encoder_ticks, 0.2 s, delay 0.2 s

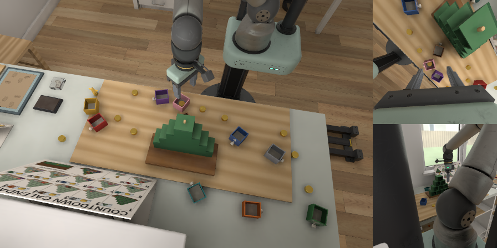R joints 88 38 78 113 -42 64 -49, 420 -222 206, 0 0 -100, 83 -55 0, 60. Torso joints 475. Base. Camera 858 -149 819, -45 -7 -89, -18 98 2
3054,2480,2931,3337,1570,2781,1491,60,475,0,0,2048

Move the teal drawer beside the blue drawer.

2843,2498,2863,3149,1604,2882,1624,60,475,0,0,2048
